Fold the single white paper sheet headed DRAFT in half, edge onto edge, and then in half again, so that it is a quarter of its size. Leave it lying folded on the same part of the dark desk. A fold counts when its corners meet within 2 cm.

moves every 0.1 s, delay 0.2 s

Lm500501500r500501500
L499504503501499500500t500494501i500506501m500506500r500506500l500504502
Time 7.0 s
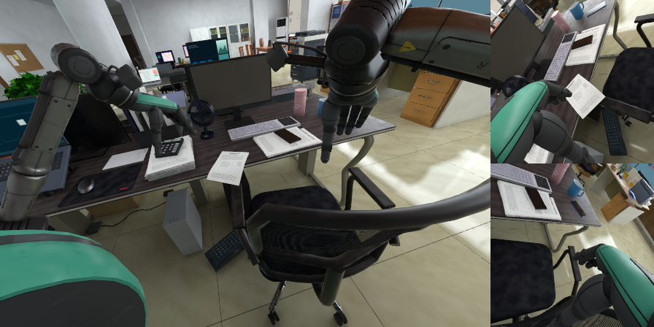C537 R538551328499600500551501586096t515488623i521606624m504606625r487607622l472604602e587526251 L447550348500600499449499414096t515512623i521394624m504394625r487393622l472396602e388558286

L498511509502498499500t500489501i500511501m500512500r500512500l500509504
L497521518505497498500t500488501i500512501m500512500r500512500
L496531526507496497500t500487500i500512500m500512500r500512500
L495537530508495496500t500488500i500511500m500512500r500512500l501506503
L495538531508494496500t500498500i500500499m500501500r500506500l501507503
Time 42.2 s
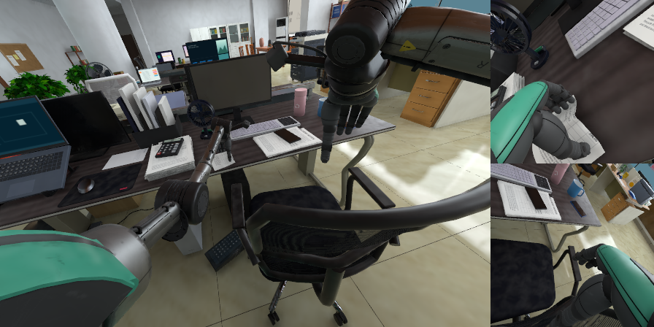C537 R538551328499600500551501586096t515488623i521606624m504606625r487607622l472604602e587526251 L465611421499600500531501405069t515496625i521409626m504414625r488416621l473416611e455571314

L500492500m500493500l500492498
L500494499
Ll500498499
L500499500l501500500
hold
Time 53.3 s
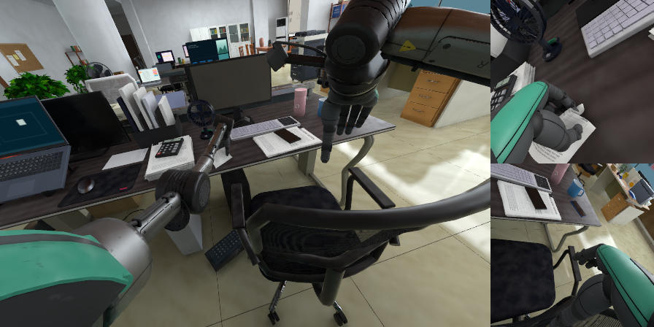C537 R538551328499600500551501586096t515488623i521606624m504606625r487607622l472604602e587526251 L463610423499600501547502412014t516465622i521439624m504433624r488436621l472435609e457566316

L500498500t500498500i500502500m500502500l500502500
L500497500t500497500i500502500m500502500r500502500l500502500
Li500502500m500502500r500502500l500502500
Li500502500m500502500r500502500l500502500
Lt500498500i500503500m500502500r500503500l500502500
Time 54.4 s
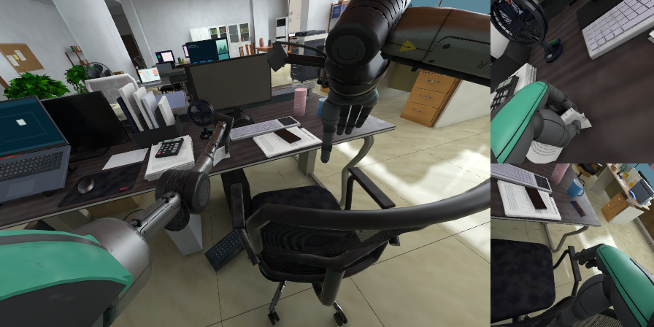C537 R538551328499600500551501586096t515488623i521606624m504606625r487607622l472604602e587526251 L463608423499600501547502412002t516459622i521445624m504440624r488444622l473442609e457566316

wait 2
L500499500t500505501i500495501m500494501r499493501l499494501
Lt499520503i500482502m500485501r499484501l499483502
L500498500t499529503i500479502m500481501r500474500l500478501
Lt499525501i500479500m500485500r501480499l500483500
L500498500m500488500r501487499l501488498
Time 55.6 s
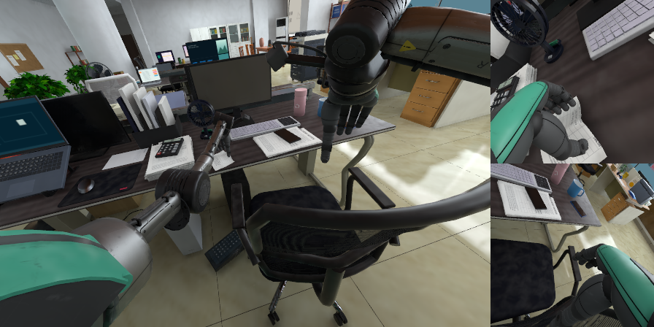C537 R538551328499600500551501586096t515488623i521606624m504606625r487607622l472604602e587526251 L463608422499600501547502412058t515490624i521417625m504417625r488417622l473415609e457566316

L498497499
L496498498
L494496497499499500500
L493495496
L494495497
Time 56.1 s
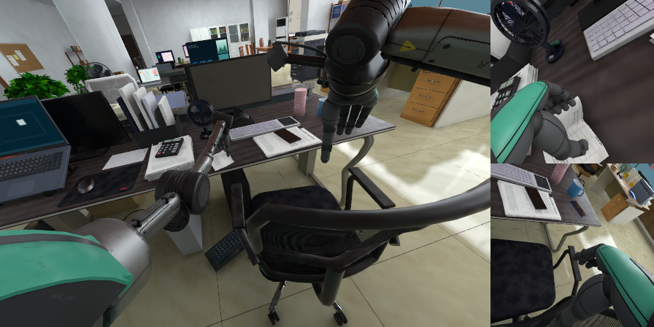C537 R538551328499600500551501586096t515488623i521606624m504606625r487607622l472604602e587526251 L462607422499600501547502412058t515490624i521417625m504417625r488417622l473414609e457566316

L495497497
hold
hold
hold
L500500499500499500500t500498500i500501500r500504500l500504500
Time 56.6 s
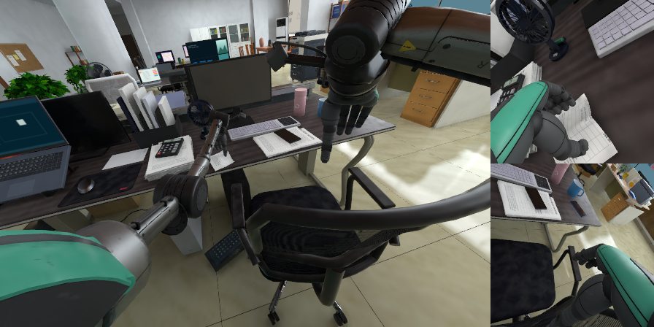C537 R538551328499600500551501586096t515488623i521606624m504606625r487607622l472604602e587526251 L459605421499600500547501412058t515490624i521417625m504417625r488417622l473414609e455568315

L498502498501497499500t501494500i500503500m500502500
L498506497502496498500t500497500r500502500l500502500
L498510497502497498500t500498500m500501500r500501500l500501500
L499513498t500494500i500504500m500503500
L499514500t500499500i500501500m500501500
L500514500t500495500i500503500m500502500
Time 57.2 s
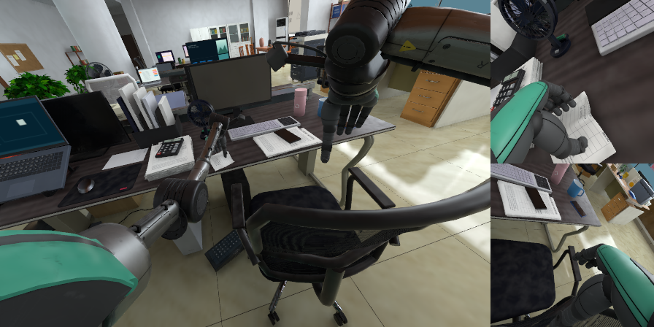C537 R538551328499600500551501586096t515488623i521606624m504606625r487607622l472604602e587526251 L459608420501600503551502414052t515486624i521420625m504418625r488420622l473418609e455572314

L500510500t500503500i500499500
L500507499
L500504500t500503500
L500502500
hold
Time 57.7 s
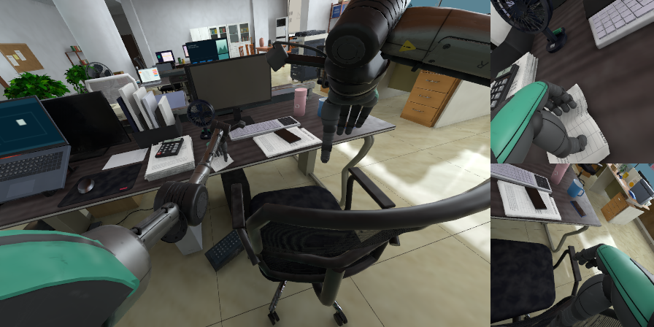C537 R538551328499600500551501586096t515488623i521606624m504606625r487607622l472604602e587526251 L459614420501600502551502414049t515485624i521421625m504420625r488420622l473418609e455572313

hold
Lt500498500i500501500m500501500r500505500l500505500
Lt500494500i500503500m500502500r500506500l500506500
Lt501489499i500505499m500503499
Lt501488498i500506499m500504499r500503500
Lt501491499i500505500r500503500l500503500
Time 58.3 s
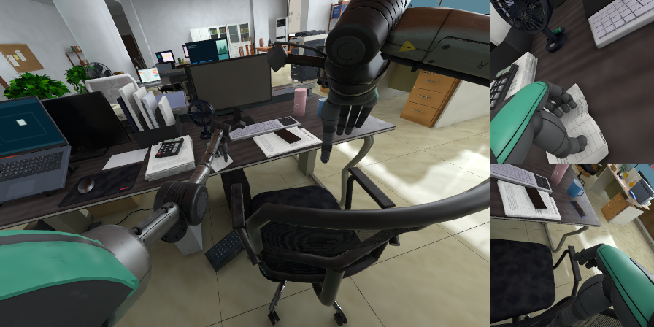C537 R538551328499600500551501586096t515488623i521606624m504606625r487607622l472604602e587526251 L459614420501600502551501414043t515481624i521424625m504422625r488425622l473424609e455572314

Lt500497500m500503500r500503500l500504500
Lt500501501r500503500
Lm500503500r500503500l500503500
Lr500503500l500503500
Lt499502500m500502500
Lr500502500
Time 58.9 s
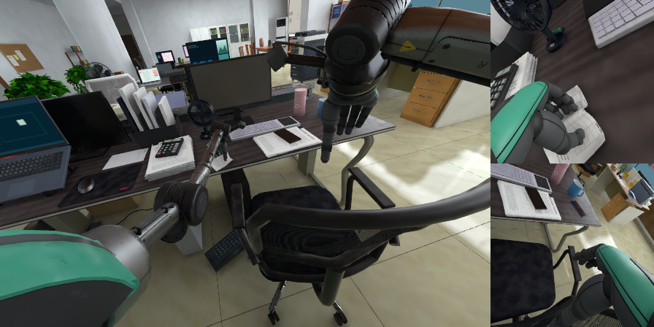C537 R538551328499600500551501586096t515488623i521606624m504606625r487607622l472604602e587526251 L459614420501600503551502414032t516474624i521429625m504426625r488431622l472430609e455572314

L500500499t500498500i500502500m500502500l500501500
L500498499t500493499i500504500m500504500
L500496500t500492499
L500495500t500492498i500504499m500504499r500502500l500502500
L499494500t500494499i500504499m500504499r500503500l500503500
L499494500i500504499
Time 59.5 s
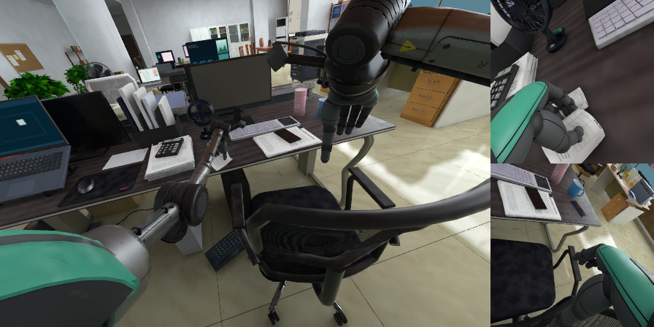C537 R538551328499600500551501586096t515488623i521606624m504606625r487607622l472604602e587526251 L459613420501600502551502414021t516468623i521433625m504430625r488433622l472431609e455572313

L500494500t500497500m500502500l500502500
L500494500t500497500i500503500m500502501r500502500l500502500
L500494500m500502500l500502500
L500495500t500497499i500503500m500503500r500503500l500502500
L500496500t500497499i500503499r500503500l500503500
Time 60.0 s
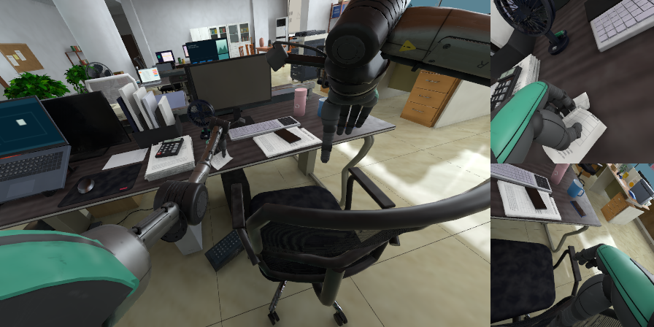C537 R538551328499600500551501586096t515488623i521606624m504606625r487607622l472604602e587526251 L459610420501600502551502414013t516463622i521437624m504434625r488437622l472435609e455572314

L500496500t500497499m500502500
L500496500i500502500m500502500
L500497499r500501500
Lt500498500i500502500l500501500
Lm500501500r500502500
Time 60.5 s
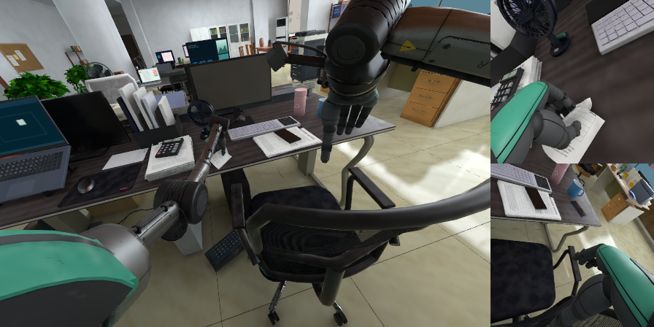C537 R538551328499600500551501586096t515488623i521606624m504606625r487607622l472604602e587526251 L459608420501600503551502414007t516461621i521440624m504438624r488439622l472438609e455571314

Lt500498500i500502500m500501500l500502500
Lt500498500m500502500r500502500
L500499500t500497500i500502500
Li500503500m500502500r500502500l501502500
Lt500497499i500503499m500502500r500502500
Lt500497499i500504499m500502500r500503500l500502500
Lt500497499m500502500l500502500
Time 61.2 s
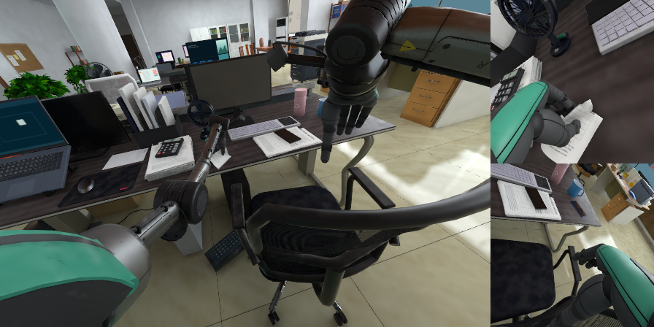C537 R538551328499600500551501586096t515488623i521606624m504606625r487607622l472604602e587526251 L459608420501600502551502414002t516458622i521442625m504440624r488442622l472441609e455571314

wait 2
Lt500496499i499503499m500501500r500502499l500501500
L500498500501500501500
L499494500503501502500
L499488501506502504500i500504499l500501500
L499483502510503507500
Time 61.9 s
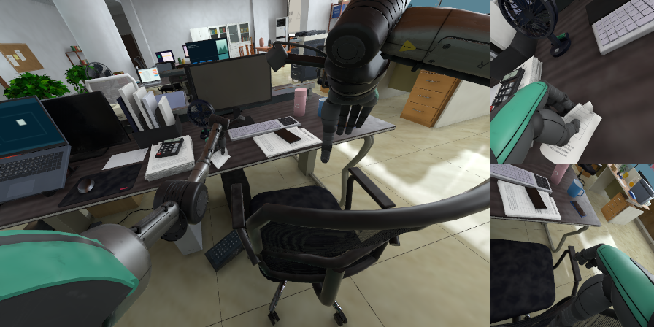C537 R538551328499600500551501586096t515488623i521606624m504606625r487607622l472604602e587526251 L459608420500600503551503414000t515457622i521443624m504443624r488445622l472444609e454572313

L499482502513504508500t501496499m500501500
L499487502515505508500r500501500
L498493502516505508500
L499497502516504508500i500505499l500501500
L499498502517504508500t500495499r500501500
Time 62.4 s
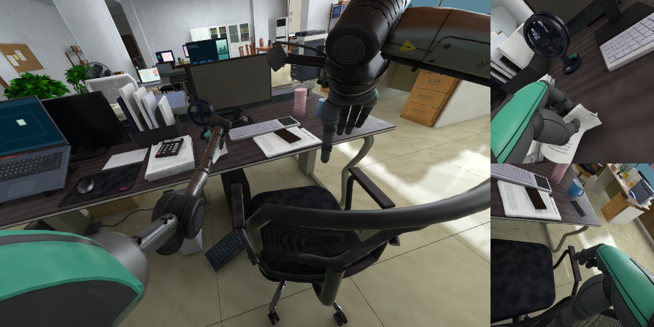C537 R538551328499600500551501586096t515488623i521606624m504606625r487607622l472604602e587526251 L458600422489596525543527414000t516457622i521443625m504444625r488446622l472445609e450582307

L499498503517504508500m500501499
L499499502517505508500i499505498m500502499r500502500l500501500
L499500501518505508500
L500504499518505507500t500496498m500501500
L502510494517506506500t500497499i500505499
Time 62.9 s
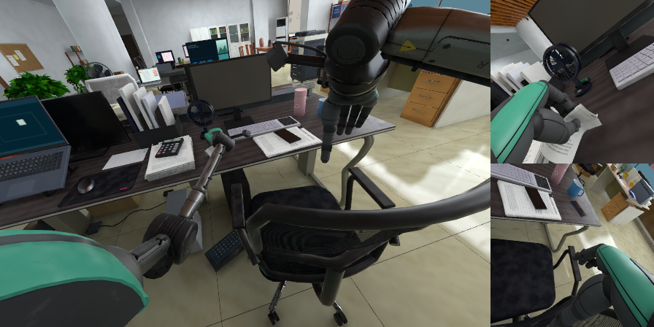C537 R538551328499600500551501586096t515488623i521606624m504606625r487607622l472604602e587526251 L457599424479582554531558424000t516457623i521443625m504444624r488447622l472446609e444590300

L503516489515506506500
L503519485511505504500
L504517484507503502500t500497499r500501500l500501500
L505514484502501501500t500498500i500503499
L505510485499500500500t500499500
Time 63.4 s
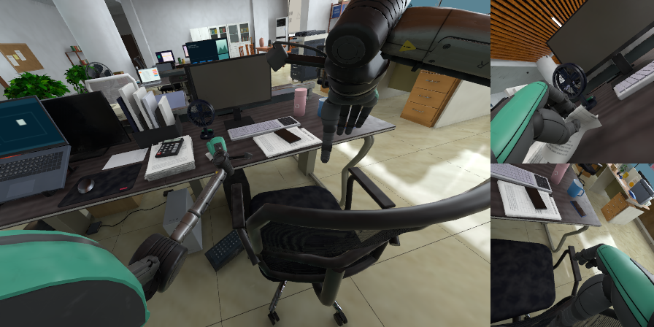C537 R538551328499600500551501586096t515488623i521606624m504606625r487607622l472604602e587526251 L458605420478563575518578440000t515457623i521444626m504445624r488448622l472446609e438597290

L503507488498500499500t500500501
L502504492498500499500t500501500i500502499m500500501r500501500
hold
Lr500502500l500501500
Li500501500
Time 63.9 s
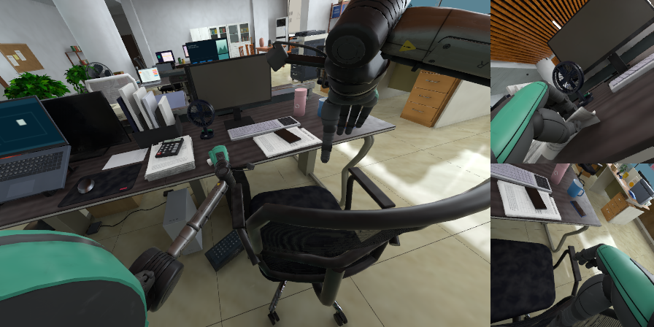C537 R538551328499600500551501586096t515488623i521606624m504606625r487607622l472604602e587526251 L460609414479564574518577439000t515459624i521445625m504445625r488449622l472447609e437600286

Lt500500501
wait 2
L499499500499500500500m500501500
L498495502496499499500t500499499i500501500r500501500l500501500
L498491504493499498500
L498487506489500496500i500502500
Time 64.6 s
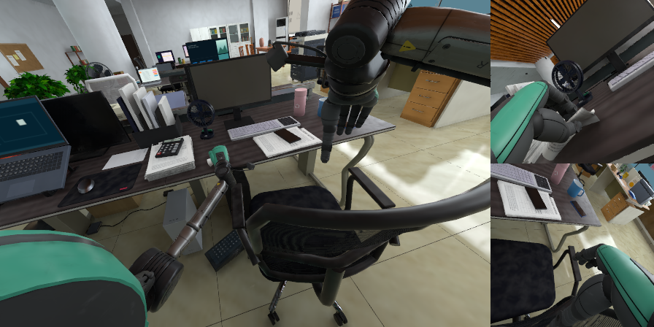C537 R538551328499600500551501586096t515488623i521606624m504606625r487607622l472604602e587526251 L460609414479566572518575437000t515460625i521445625m504445625r488450622l472448609e437599287

L497485507485501495500
L498486507483501495500i500501500
L499490506482501495500
L498492506482502495500
L499493505482502495500
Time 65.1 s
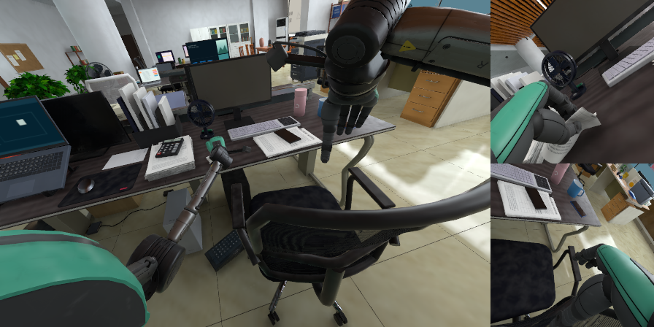C537 R538551328499600500551501586096t515488623i521606624m504606625r487607622l472604602e587526251 L459603417485584553523555419000t515461624i521446626m504446625r488451622l472449609e439594295

L499494505483502495500
L500495505483501495500
L502498504483501495500
L504500503483501494500
L505503503484501494500
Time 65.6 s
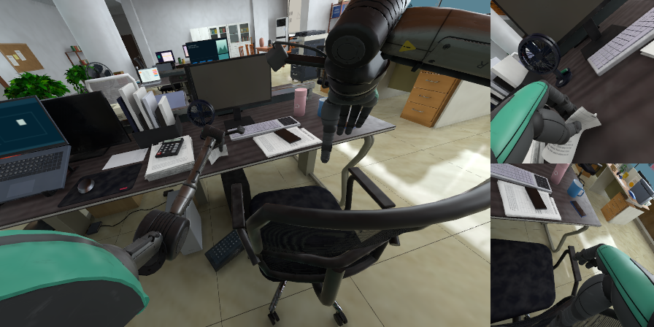C537 R538551328499600500551501586096t515488623i521606624m504606625r487607622l472604602e587526251 L459602419494597524524525406000t515460624i521446626m504446625r488451622l472449609e443584306

L505504503485501495500
L503508502490501497500
L501510500495501499500
L500511500
L500507500
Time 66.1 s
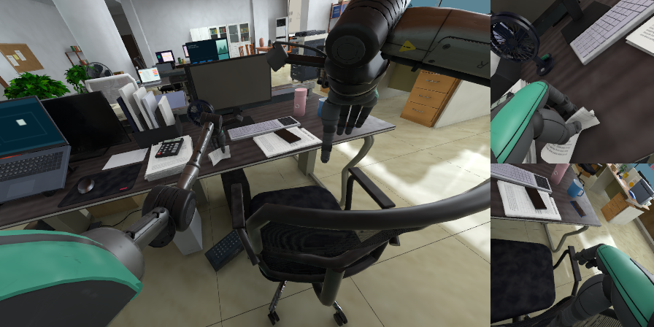C537 R538551328499600500551501586096t515488623i521606624m504606625r487607622l472604602e587526251 L461605419501600502523502403000t515460624i521446626m504446625r488451622l472449609e447574313

L500504500t500499500
hold
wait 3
Lt500502500i500498500m500497500r499497500l499497501
Lt500513501i500487501m499487501r499486501l498486502
Lt500524500i500479500m500479500r499476501l500472501
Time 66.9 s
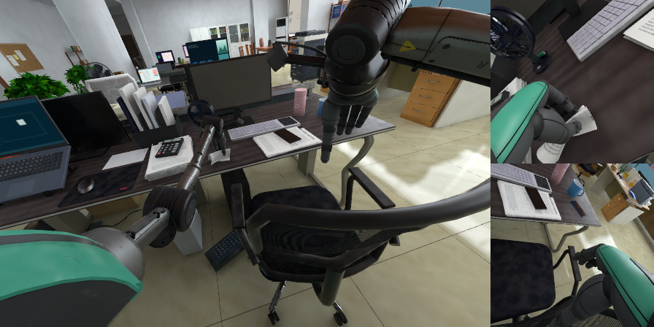C537 R538551328499600500551501586096t515488623i521606624m504606625r487607622l472604602e587526251 L461607419501600502523502403000t515460624i521445626m504446625r488451622l472449609e448574312

Lt500524500i500477500m500478500r501475500
Li500485499r501484499l501485499
Lm500493499r501490499l502491498
Lm500497500r500494499l501495499
hold
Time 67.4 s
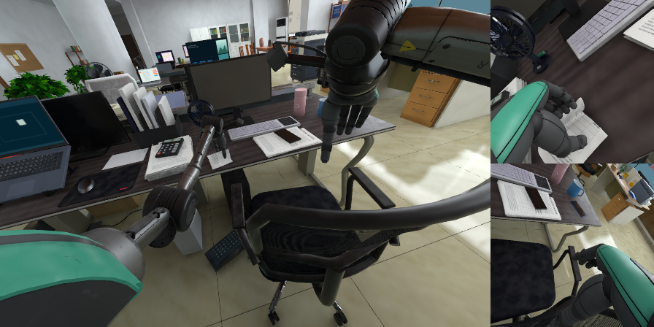C537 R538551328499600500551501586096t515488623i521606624m504606625r487607622l472604602e587526251 L461607419501600502523502403051t515486625i521420626m504420625r487423622l471421610e448574312

hold
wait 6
L500499500
L500498500
hold
L500498499
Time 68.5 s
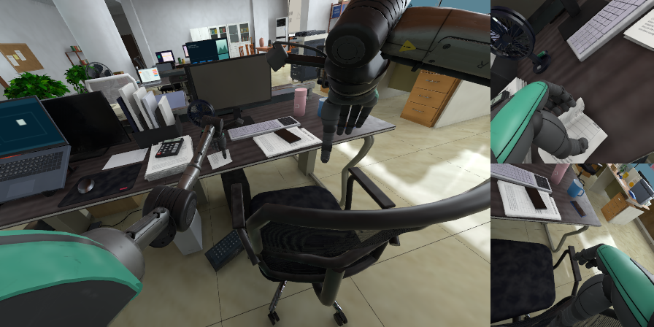C537 R538551328499600500551501586096t515488623i521606624m504606625r487607622l472604602e587526251 L461607419501600502523502403054t515488625i521419625m504418625r487418622l472416609e448574312

L499498499
L498498499
L496498499
L492498498
L489498497
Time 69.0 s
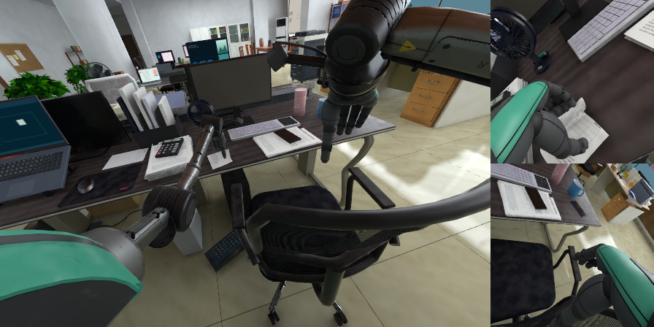C537 R538551328499600500551501586096t515488623i521606624m504606625r487607622l472604602e587526251 L460606419501600502523502403054t515488625i521419625m504418625r487418622l472416609e447575312

L487497497
L487497497
L488497497
L491498497
L495498498
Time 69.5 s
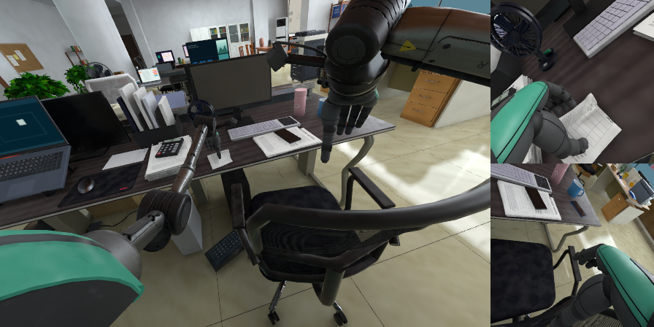C537 R538551328499600500551501586096t515488623i521606624m504606625r487607622l472604602e587526251 L454605417501600502523502403054t515488625i521419625m504418625r487418622l472416609e443576311

L498500499
hold
hold
hold
L499500498500497499500t500497500i500502500m500502500r500502500l500501500
L498501497501495498500t500498500i500501500m500501500r500505500l500505500
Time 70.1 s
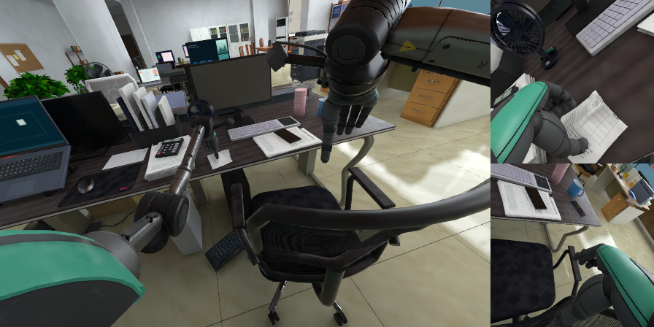C537 R538551328499600500551501586096t515488623i521606624m504606625r487607622l472604602e587526251 L453605417501600502523502403054t515488625i521419625m504418625r487418622l472416609e442577311

L498503496501493498500t500493500i500503500m500502500r500505500
L498504496501492498500t500498500m500502500r500502500l500501500
L498507497t500498500r500501500l500501500
L499509498500498499500t500494499i500504500m500503500r500505500l500505500
L500507499t500499500i500501500m500501500r500503500l500503500
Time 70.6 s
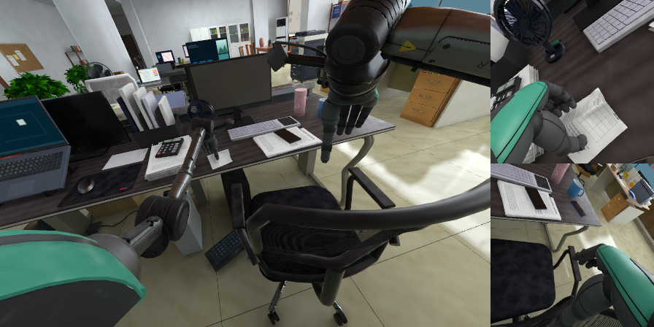C537 R538551328499600500551501586096t515488623i521606624m504606625r487607622l472604602e587526251 L452607415504600504533502406047t515483625i521422625m504421626r487422622l472420610e442579309

L500505500t500495499i500503499m500502499r500505500l500504500
Lt500495499i500504499m500503499r500504500l500503500
Lt500496500i500503500m500502500
Lt500499500i500501500l500502500
Lm500501500r500502500l500502500
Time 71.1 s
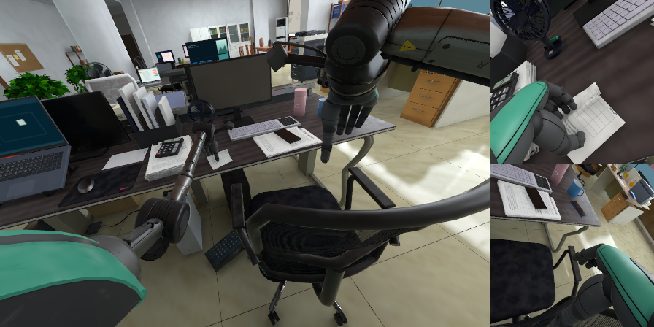C537 R538551328499600500551501586096t515488623i521606624m504606625r487607622l472604602e587526251 L452610415505600504534502406036t515476624i521427625m504425625r487429622l472427610e442580308

Lt500499500i500501500m500502500r500502500l500503500
Lt500494499i500504500m500503500
L500498500t501491499i500505500m500503500
L500496500t500491498i500505499m500503499r500501500
L500495500t500493498i500505499m500504499r500503500l500502500
L500495500t500495499i500504500r500503500l500503500
L500495500
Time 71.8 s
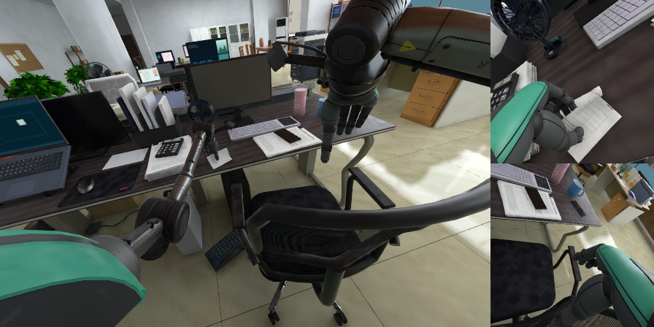C537 R538551328499600500551501586096t515488623i521606624m504606625r487607622l472604602e587526251 L452609415505600503534502406023t516468623i521432624m504429625r487432622l472430610e442580309

L500495500t500497500i500502500m500502500r500502500l501502500
L500496499i500503499m500503500r500503500l501502500
L500496499t500497499l500503500
L499496500t500497500i500503500m500502500r500502500
L500496500r500502500
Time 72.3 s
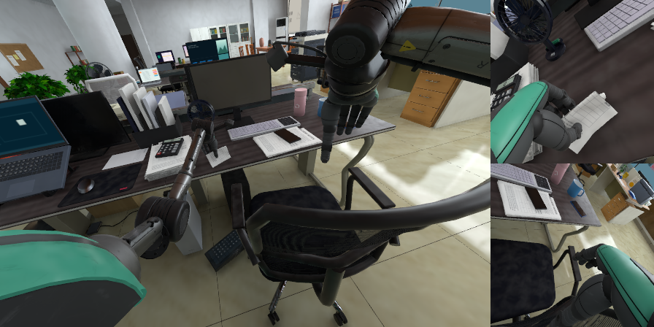C537 R538551328499600500551501586096t515488623i521606624m504606625r487607622l472604602e587526251 L452607415505600504534502406014t516464622i521437624m504433624r487436622l473434610e442579309

L500497500t500498500m500502500l500501500
Lt500497499i499503499m500502500r500502500l500502500
Lm500503500r500502500l500503500
L500499499r500502500
hold
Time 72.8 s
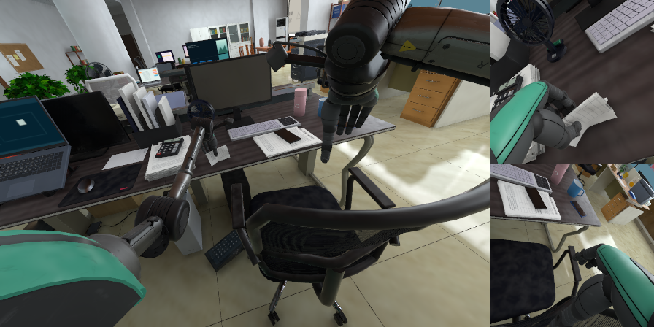C537 R538551328499600500551501586096t515488623i521606624m504606625r487607622l472604602e587526251 L452605415505600504534502406008t516461622i521440624m504436624r487439622l472437610e442579309

Li500501500r500501500
Lt500499500
Lr500501500
L501498500503500502500t500498500i500501500m500501500l500501500
L501496500506501504500
L503493499510501506500i500502500r500501500
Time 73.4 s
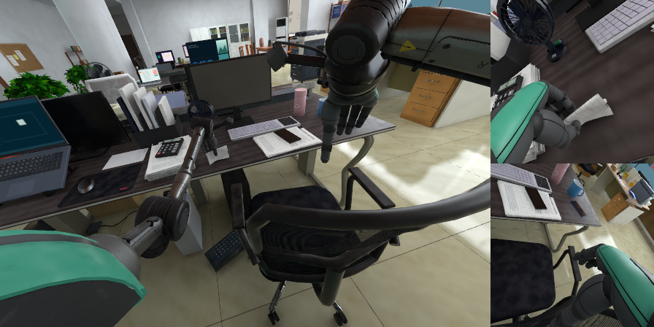C537 R538551328499600500551501586096t515488623i521606624m504606625r487607622l472604602e587526251 L452605415505600504534502406005t516459621i520441624m504438624r487441622l472439610e442579309

L503492499513502508500m500501500l501501500
L504494499515502508500t500498500r500501500
L502496499516502508500i500502500m500501500r500501500l500501500
L501499499517502506500m500501500r500502500l500501500
L500501499517502505500t500498500m500502500l500502500
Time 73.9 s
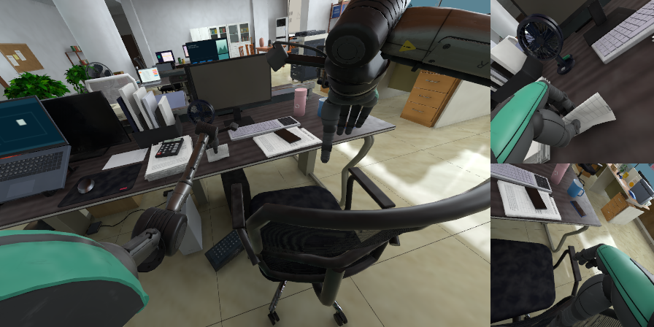C537 R538551328499600500551501586096t515488623i521606624m504606625r487607622l472604602e587526251 L453602416493596525530526408002t516458622i520443624m504439624r487442622l473440610e439587302

L500503499517502505500t500497499i500502499r500502500
L500503499517502505500i500503499e490511483
L501504499517502505500m500501500l500501500
L501505498517502505500r500501500
L501510495516502505500
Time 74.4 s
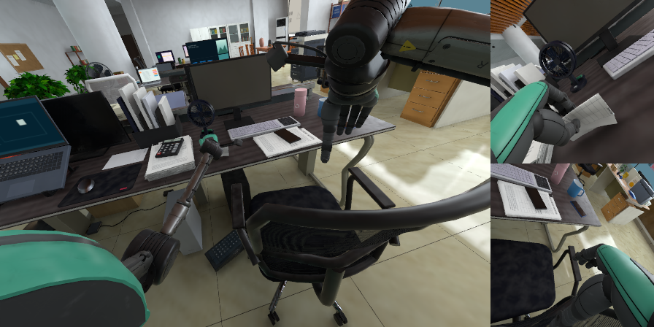C537 R538551328499600500551501586096t515488623i521606624m504606625r487607622l472604602e587526251 L453603417485583554523556420000t516457622i520443624m504441624r487444622l473442610e434594292

L501512492516502504500
L502513490512501503500
L503512489507501502500
L502508490503500501500
L501505493
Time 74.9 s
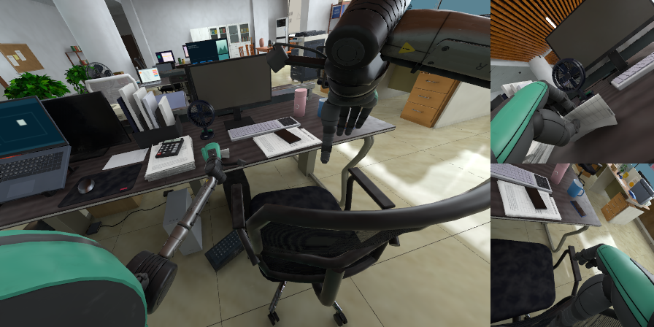C537 R538551328499600500551501586096t515488623i521606624m504606625r487607622l472604602e587526251 L454607414482565574516576437000t516457622i520443624m504442624r487445622l472443610e434601283

L500503496
hold
hold
hold
L500499500498500500500t501500500i500501500m500498500r500498500l499498500
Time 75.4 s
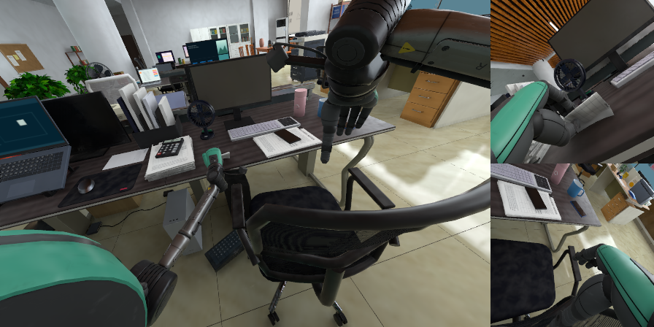C537 R538551328499600500551501586096t515488623i521606624m504606625r487607622l472604602e587526251 L454610411482564575515577438000t516457622i520443624m504442624r487445622l472443610e434602281

L501500499496500499500t500514503i501489502m500488502r500487501l498488502
L501500498493500498500t499529503i501478502m500479502r500475501l499477501
L500500498490500497500t499532502i500474501m500477501r500479500l501478500
L499499499487500497500l500485499
L500499499486500497500m500492499r500491499l501490498
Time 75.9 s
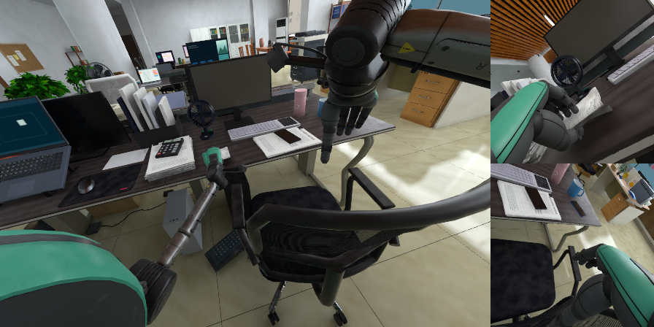C537 R538551328499600500551501586096t515488623i521606624m504606625r487607622l472604602e587526251 L455610411484571568517570431042t515480625i521423626m504423626r487423623l471422611e434601282

L501500498486500497500t500511499
L501500498486500496500t500511500
L501500498487500496500t500511500
L500500498488500497500t500509500
L500500497488500497500t499508499
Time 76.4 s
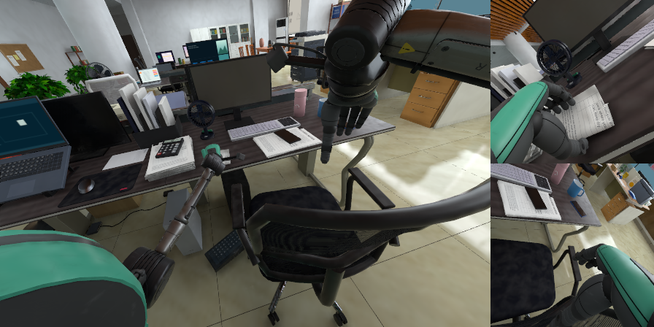C537 R538551328499600500551501586096t515488623i521606624m504606625r487607622l472604602e587527251 L455610409489587548521550416061t515490624i521415626m504415625r487415622l472412609e432597288

L501500498489500497500
L501500498490500497500
L500499498490500498500t500498500
L499499498491500498500t500495501
L500499498491500498500t500495501
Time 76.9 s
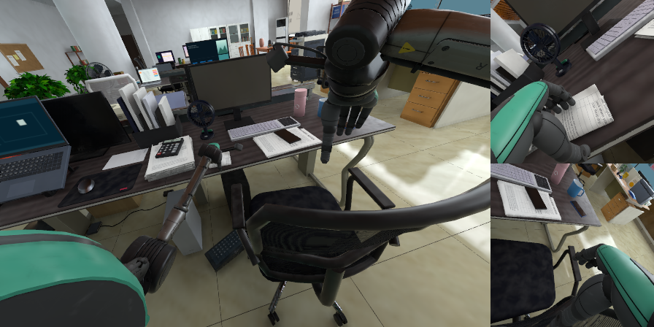C537 R538551328499600500551501586096t515488623i521606624m504606625r487607622l472604602e587526251 L456611407493595530523530407068t515497623i521415626m504415625r487414622l472412609e434594293

L500500498491500498500
L501499498491500498500
L501499498492500498500
L500500498493500498500
L500500498494500498500t500499500
